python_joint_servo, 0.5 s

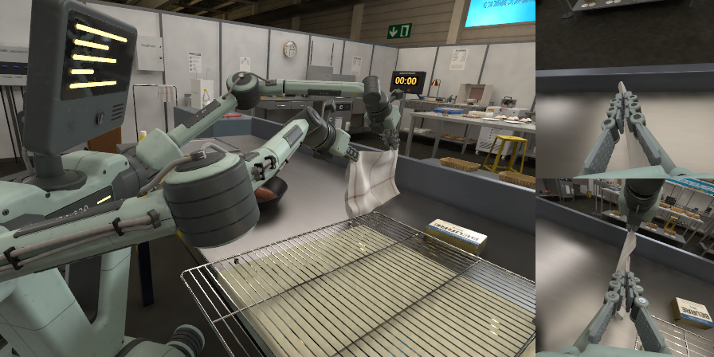R joints 108 -13 -87 69 -114 38 42, 577 407 1080, 49 78 -40, 85 -52 3, 3. L joints -42 138 29 57 -89 62 64, 716 624 1080, 44 60 -67, 83 -56 4, 3. Torso joints 281. Camera 510 -400 1268, -18 93 -32, 98 20 5
right.servo_j([1.878, -0.225, -1.518, 1.208, -1.984, 0.660, 0.742])
right.gripper.move(0.003)
left.servo_j([-0.737, 2.415, 0.510, 0.986, -1.560, 1.090, 1.110])
left.gripper.move(0.003)
torso.move(0.281)

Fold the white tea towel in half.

right.servo_j([1.841, -0.288, -1.591, 1.296, -2.195, 0.618, 0.862])
right.gripper.move(0.005)
left.servo_j([-0.561, 2.157, 0.443, 1.263, -1.720, 1.018, 1.251])
left.gripper.move(0.004)
